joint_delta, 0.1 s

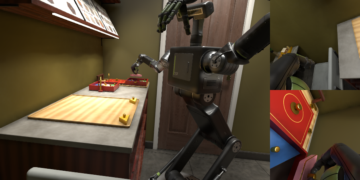R joints 132 116 -82 44 42 -59 -46, -14 -936 975, -39 -37 -85, 70 -71 -1, 1, tips 16 35 124, 16 57 125, 7 45 62, -10 43 56, -22 41 51. L joints 7 130 38 113 122 -78 43, 340 253 1276, 0 0 -100, -100 0 0, 96, tips 15 12 123, 21 -106 124, 4 -106 125, -13 -107 122, -28 -104 102. Torso joints 404. Base. Camera 705 789 1196, -38 -90 -22, -93 38 4

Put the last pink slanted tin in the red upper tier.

R511503483474506531487499t501512496i502489496m500500500r500500500l501500500 B500500500
